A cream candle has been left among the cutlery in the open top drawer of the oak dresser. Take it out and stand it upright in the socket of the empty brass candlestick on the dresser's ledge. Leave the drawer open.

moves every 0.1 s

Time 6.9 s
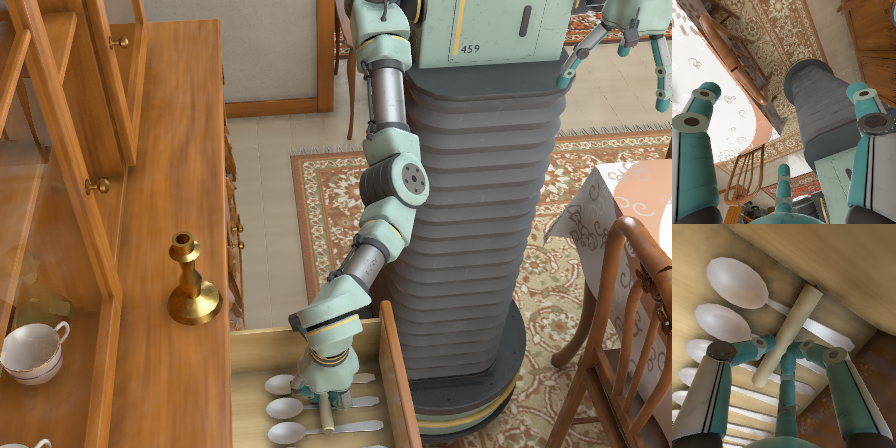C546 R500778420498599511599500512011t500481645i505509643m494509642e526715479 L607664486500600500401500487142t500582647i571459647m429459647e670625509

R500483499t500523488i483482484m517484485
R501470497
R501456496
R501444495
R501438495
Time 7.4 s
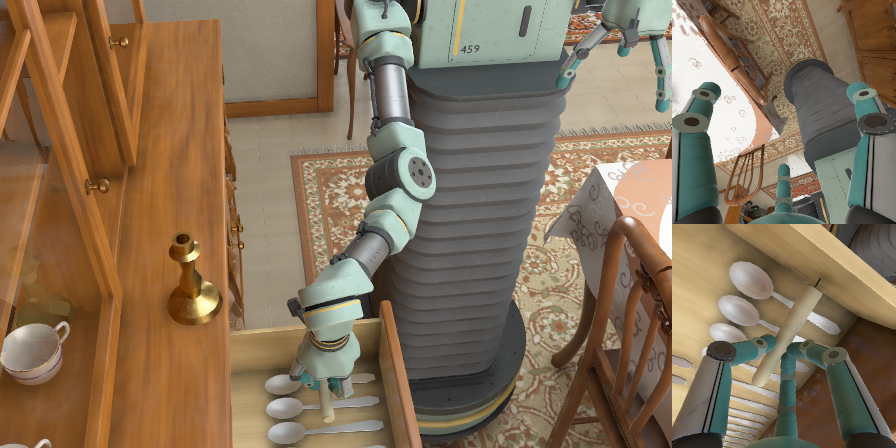C546 R500766418498599510599500512011t500481645i505509643m494509642e529710477 L606664486500600500401500487142t500582647i571459647m429459647e670625509

R501438495
R501446497
R501457498
R500471500
R500483501i483481483
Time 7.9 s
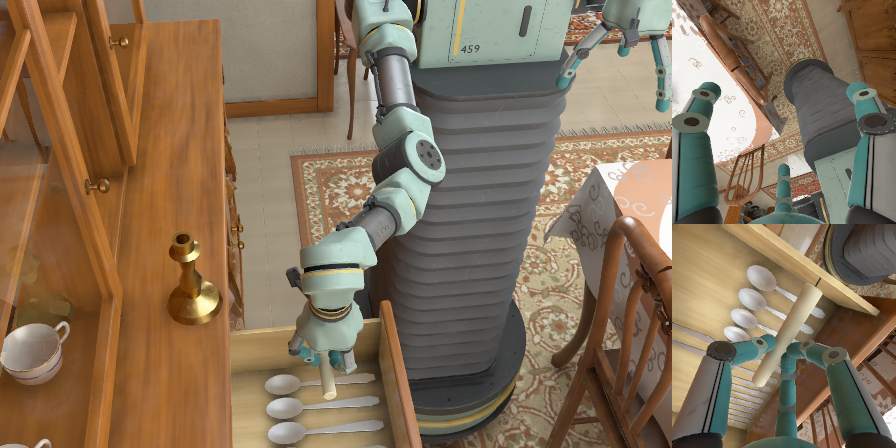C546 R500746416498599510599500512011t500481645i505509643m494509642e531699474 L607664486500600500401500487142t500582647i571459647m429459647e670625509

hold
hold
hold
hold
R499490502503496504500
R497478503506492508500
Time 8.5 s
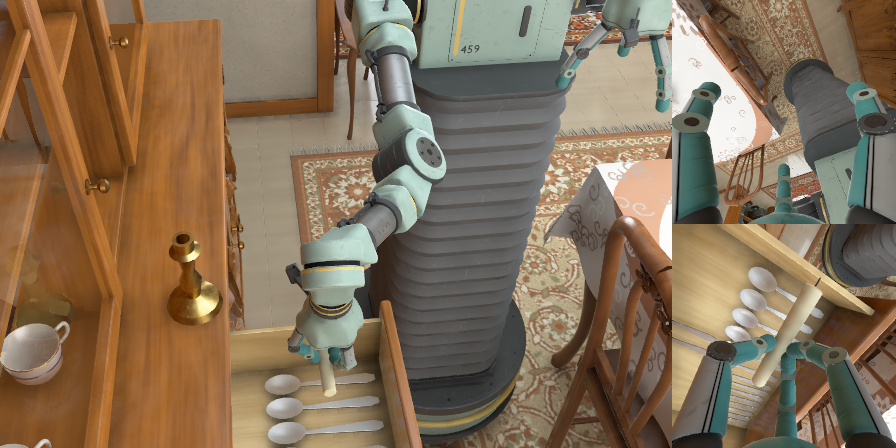C546 R500743416497599512599502514011t500481645i505509643m494509642e531698473 L606664486500600500401500487142t500582647i571459647m429459647e670625509

R494462505510486513500
R490452507513483517500
R487445509516481519500
R484443511517480521500i484480483
R480443513518480522500
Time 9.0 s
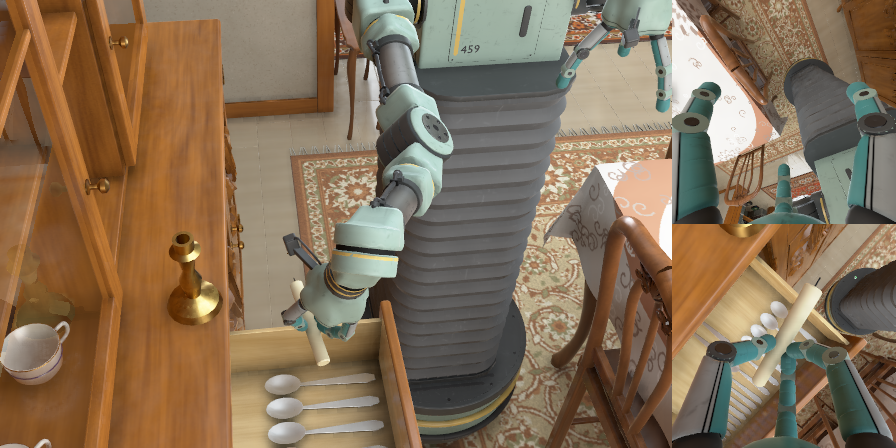C546 R495724418470592526590519538011t500481645i505509643m495509642e532685471 L607664486500600500401500487142t500582647i571459647m429459647e670625509

R477445515518480522500
R474446517519481522500
R471448519519482522500
R467450521520483522500
R463453522521483523500
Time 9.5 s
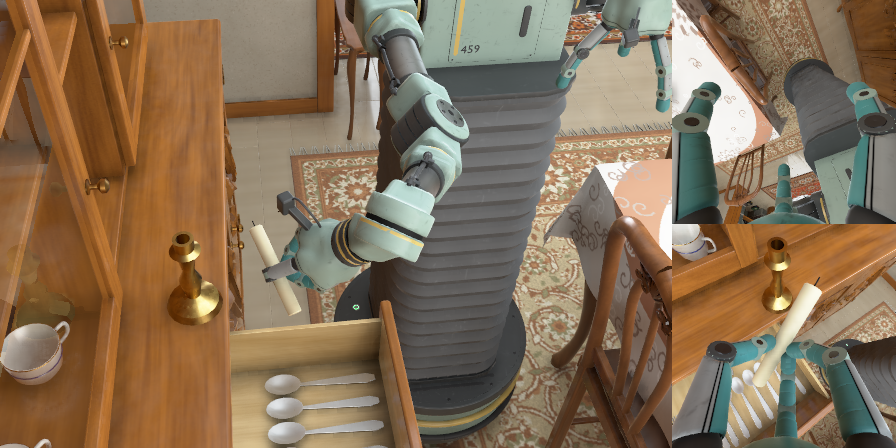C546 R483702425437570535570530565011t500481645i505509643m495509642e537679471 L607664486500600500401500487142t500582647i571459647m429459647e670625509

R458457524523484522500
R455461526524486521500
R451466528525487520500
R447472529526488519500i484479482
R444481530528488518500
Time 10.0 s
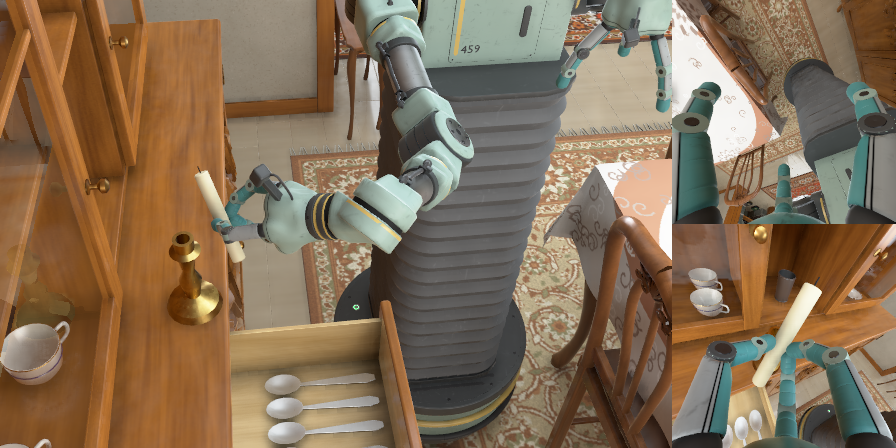C546 R466688433417541538549523584011t500481645i505509643m495509642e540689473 L607664486500600500401500487142t500582647i571459647m429459647e670625509

R443489530528489517500
R451497526525491514500
R462501521519493510500
R477503513512496506500
R488502508
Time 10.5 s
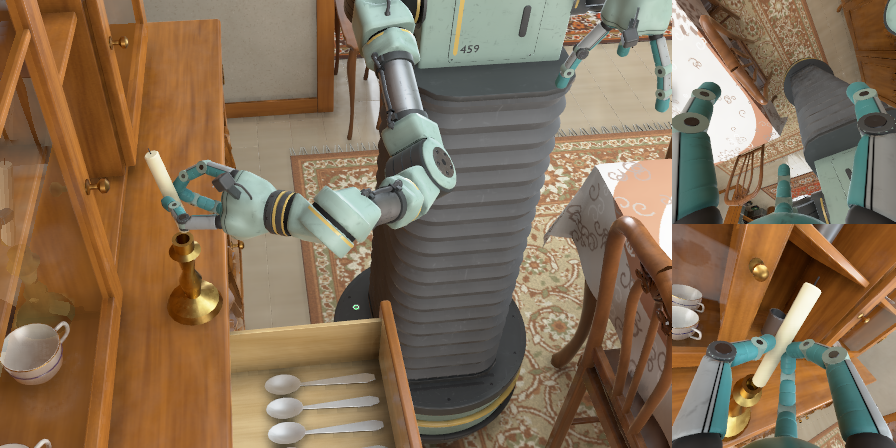C546 R447685442408514536537503593011t500481645i505509643m495509642e536705476 L606664486500600500401500487142t500582647i571459647m429459647e670625509

hold
hold
hold
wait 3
R501502502
Rt499522489i484478482
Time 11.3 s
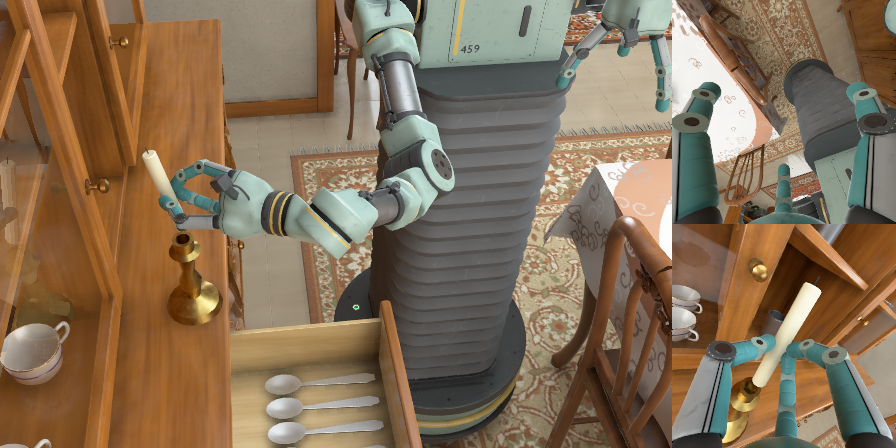C546 R446685443407512536536501593011t500481645i505509643m495509642e536706477 L606664486500600500401500487142t500582647i571459647m429459647e670625509

hold
hold
R500500501
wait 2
R500501502
R500503501
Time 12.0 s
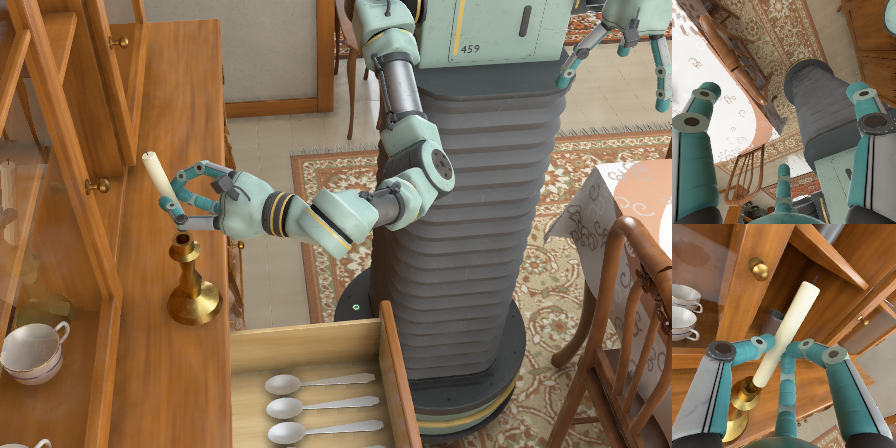C546 R446686442407512536536501593010t500480646i506508643m495509642e536706477 L607664486500600500401500487142t500582647i571459647m429459647e670625509

R500505501499500501500
R501507500
R501507500
R501506499499500501500
R501506500
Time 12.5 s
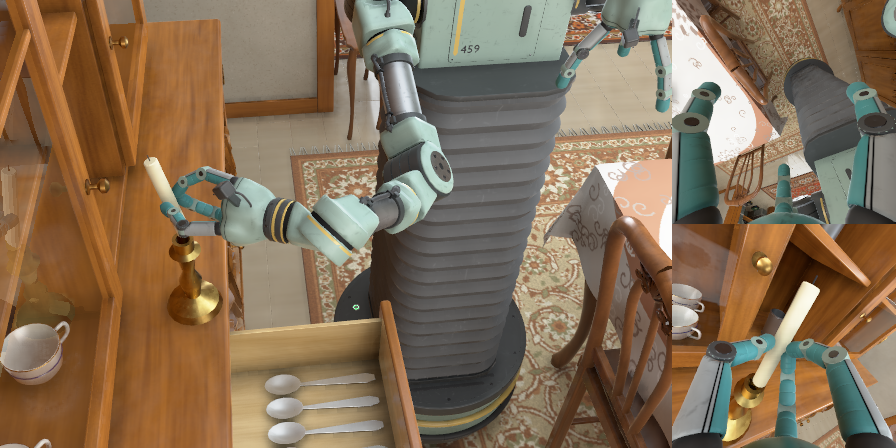C546 R446688442407511536536503593010t500480646i506508643m495509642e535707477 L607664486500600500401500487142t500582647i571459647m429459647e670625509

R501506500498500502500
R500506501
R499505501
R497505502
R497504503
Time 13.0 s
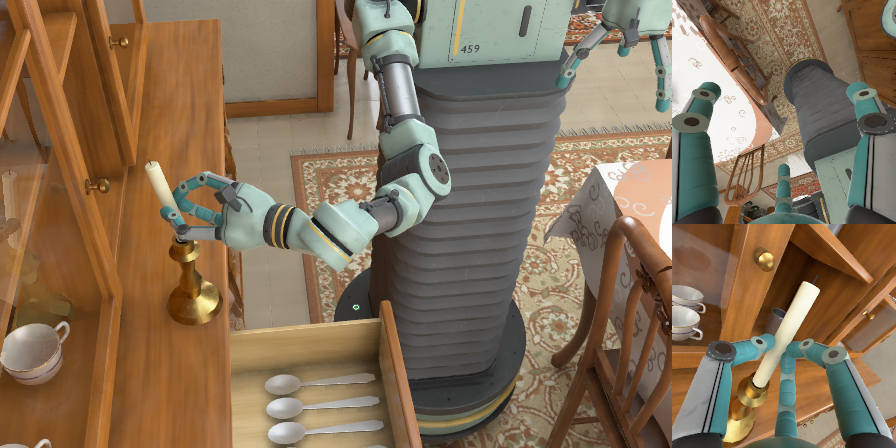C546 R446690442407510535536505593010t500480646i506508643m495509642e535709478 L607664486500600500401500487142t500582647i571459647m429459647e670625509

R497504503
R498503503500500501500
R500504502501500503500
R502504500502500506500
R504505499504500508500t499523488i484477482
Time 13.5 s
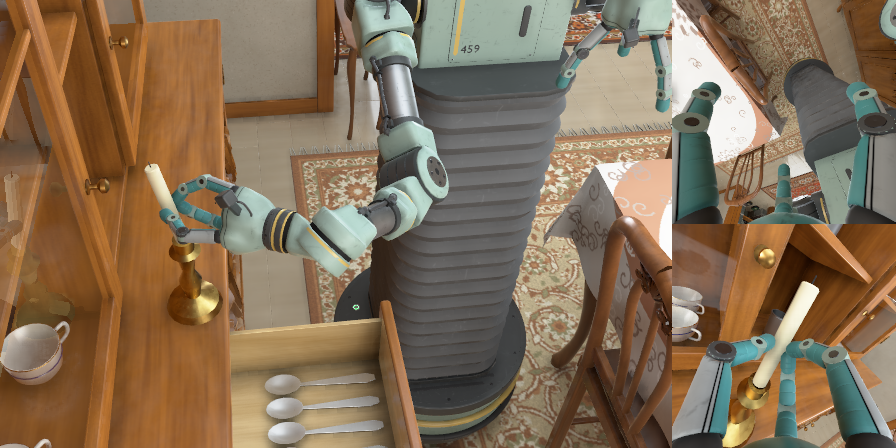C546 R446691442407508536536505593010t500480646i506508643m495509642e534711479 L607664486500600500401500487142t500582647i571459647m429459647e670625509

R505506499504500509500
R505506500504500509500
R505507500503500509500
R504508501503500508500
R504508501502500507500
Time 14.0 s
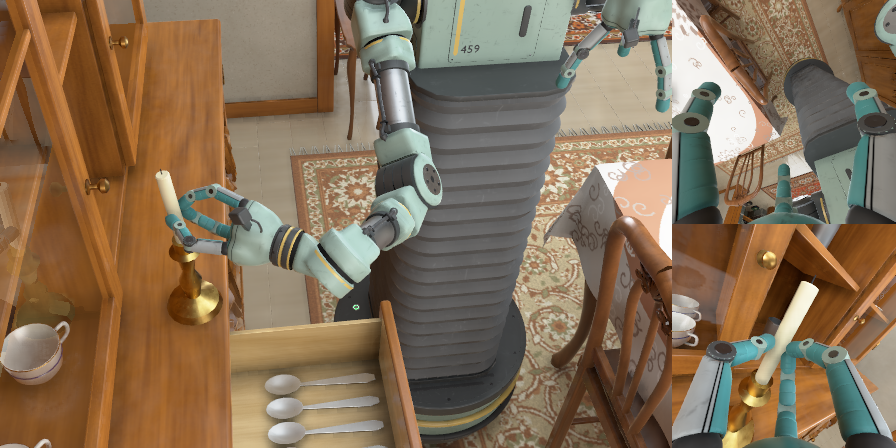C546 R448693441407495536535504593010t500480646i506508643m495509642e533716481 L607664486500600500401500487142t500582647i571459647m429459647e670625509

R503508501502500506500
R503508501502500505500
R502508501
R501508501
R500507501500500501500
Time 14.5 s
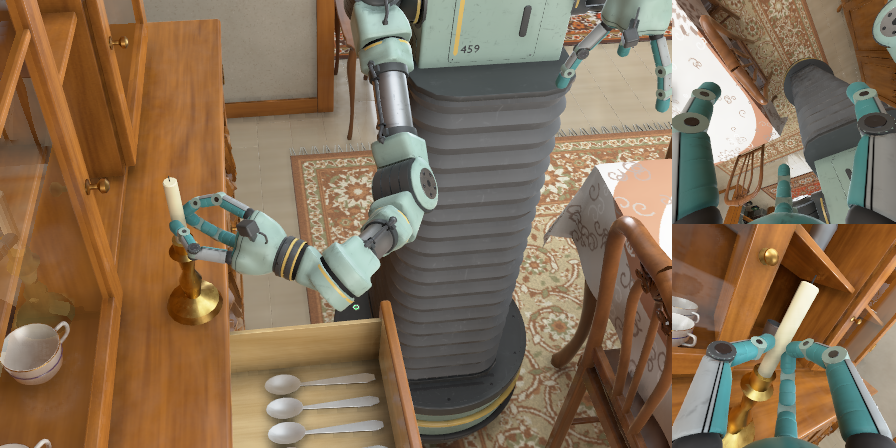C546 R449696441407488535535504593010t500480646i506508643m495509642e531720483 L606664486500600500401500487142t500582647i571459647m429459647e670625509

R500507502
R500506502
hold
hold
hold
hold
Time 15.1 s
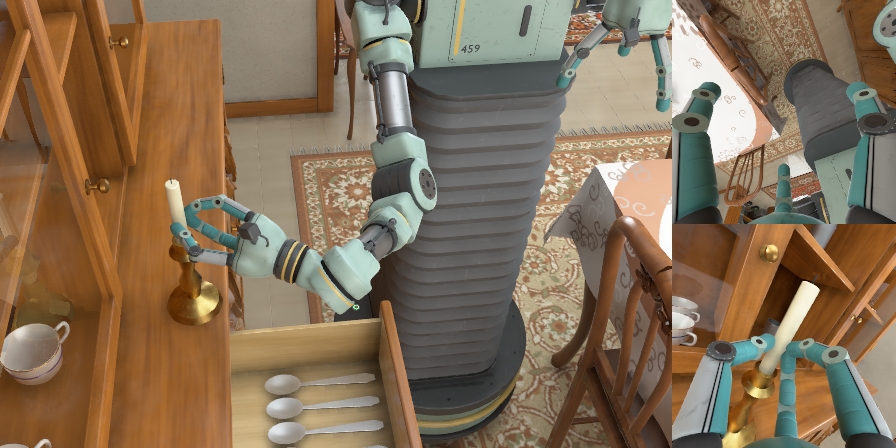C546 R449697441407487535535505594010t500480646i506508643m495509642e531720483 L607664486500600500401500487142t500582647i571459647m429459647e670625509

R499501501500500500500
hold
hold
hold
hold
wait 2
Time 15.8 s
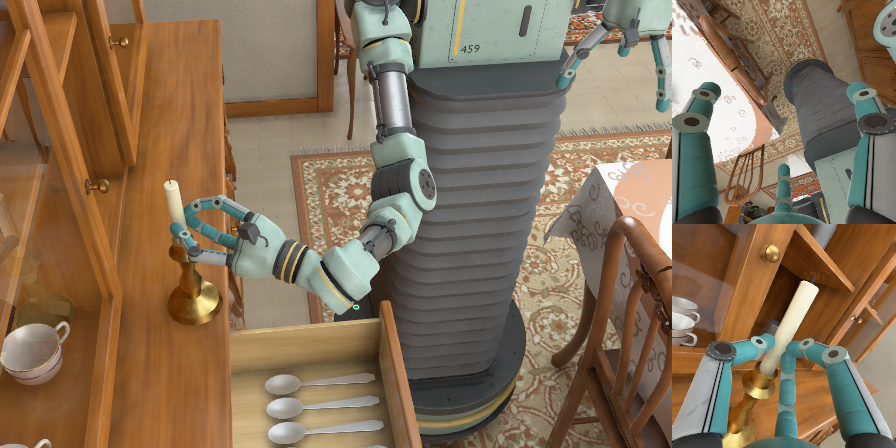C546 R449697441407487535535505594010t500480646i506508643m495509642e531720483 L607664486500600500401500487142t500582647i571459647m429459647e670625509

hold
Rt499522489i484479482m516487487
Rt500511495i491491493m508493494
Rt500499500i500500501m499500500
Rt500498500i501501500m498501500
Rt500497500i502501500m498501500
R500500502t500497500i503502500m497502500
Ri503501500
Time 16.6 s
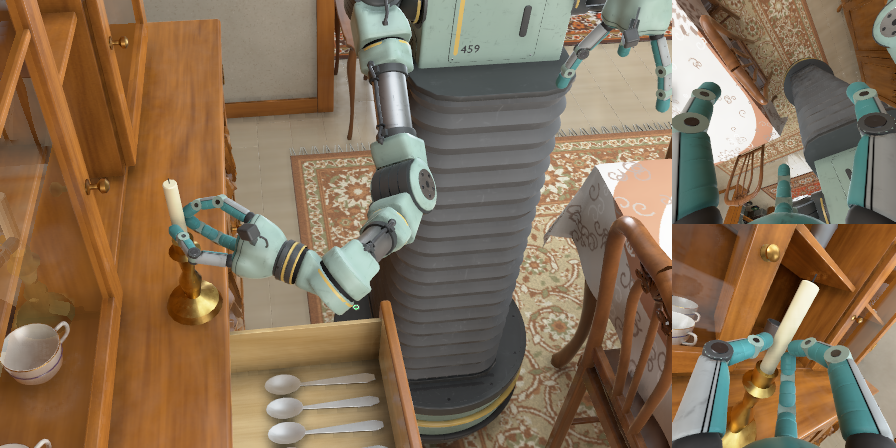C546 R449697441407487535535505594016t500477646i508509644m493510642e531720483 L607664486500600500401500487142t500582647i571459647m429459647e670625509

Rt500499500i502501500
Rt500503500i503501500m497501501
R503500500t500494500i513506501m487505502
R509501498t500491500i516506502m483505503
R519500494i514505502m485504503
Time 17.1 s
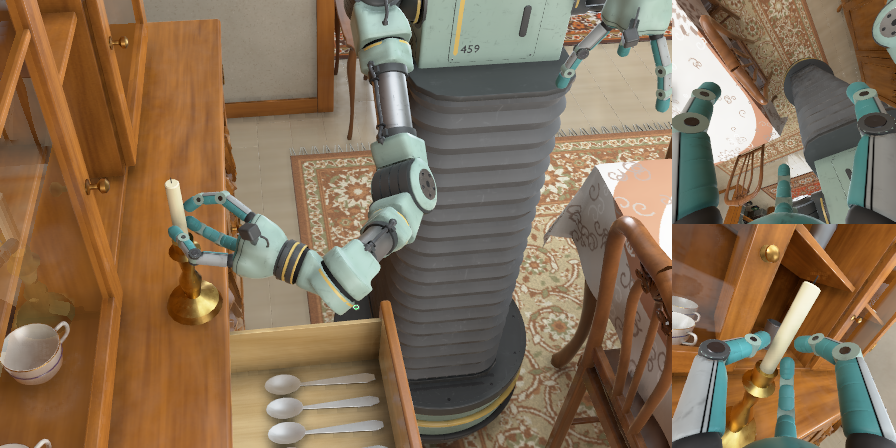C546 R449697440407487535535505594034t500471646i519514645m482514644e531720483 L606664486500600500401500487142t500582647i571459647m429459647e670625509

R530498490500500499500i509503502m490502502
R539495486
R545493484
R546493484
R544493485i501500500
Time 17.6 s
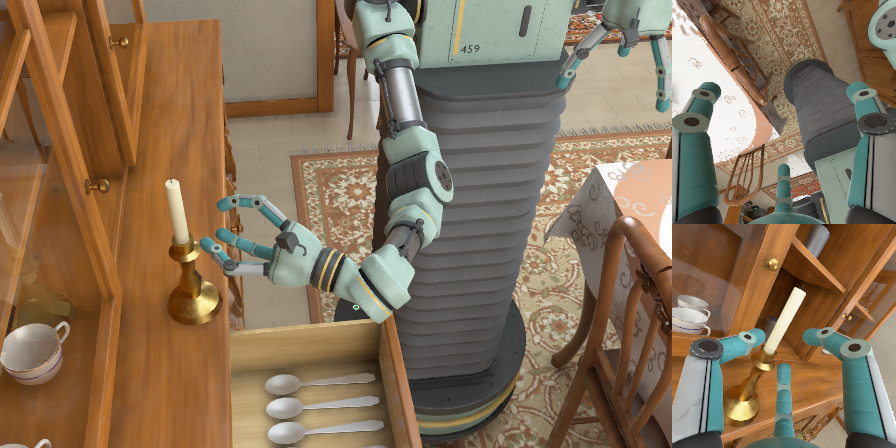C546 R462696435407488535535504594049t500467646i528517647m472516646e538715481 L607664486500600500401500487142t500582647i571459647m429459647e670625509

R536495488
R527496492
R516498496
hold
hold
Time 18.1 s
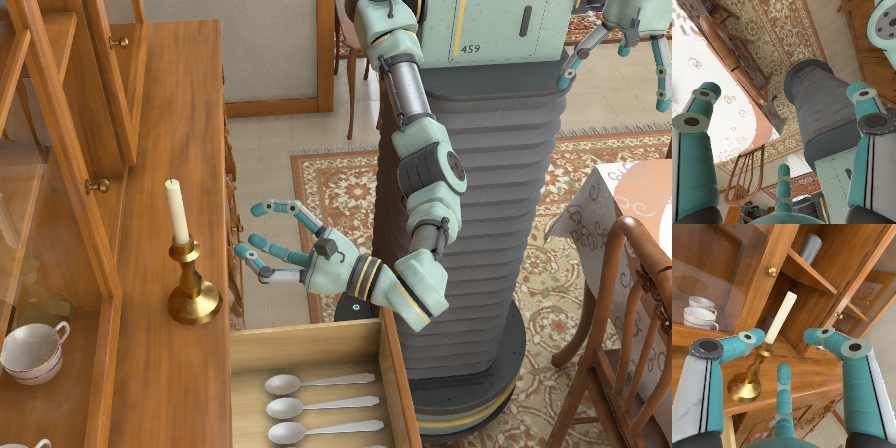C546 R474694431407488535535504594049t500467646i529517647m472516646e541709480 L607664486500600500401500487142t500582647i571459647m429459647e670625509

R500500502
hold
hold
hold
hold
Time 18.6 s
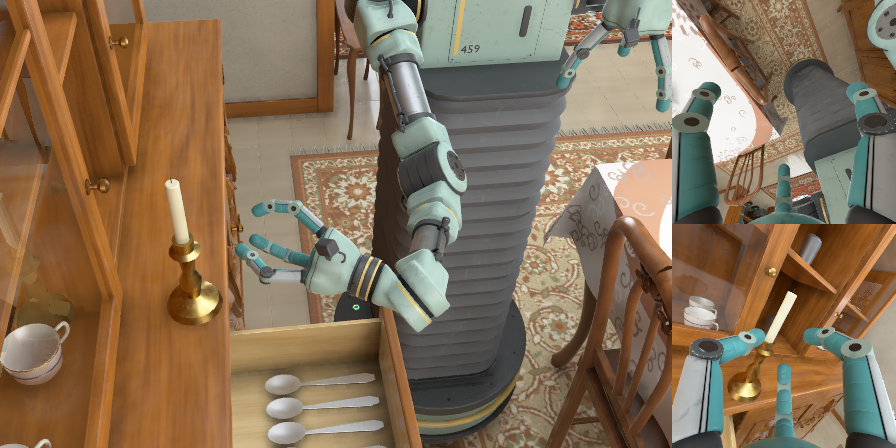C546 R474694431407488535535504594049t500467646i529517647m472516646e541709480 L607664486500600500401500487142t500582647i571459647m429459647e670625509

hold
R499500502
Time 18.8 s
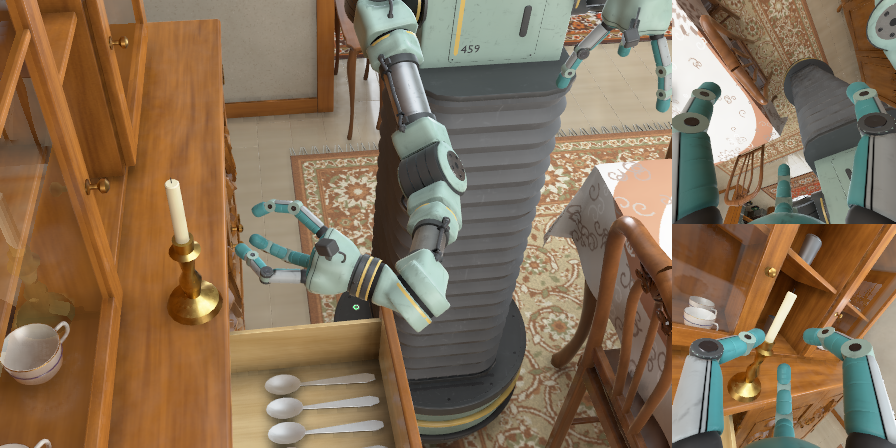C546 R475694431407488535535504594049t500467646i529517647m472516646e541709480 L607664486500600500401500487142t500582647i571459647m429459647e670625509

hold
hold
hold
hold
hold
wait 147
done
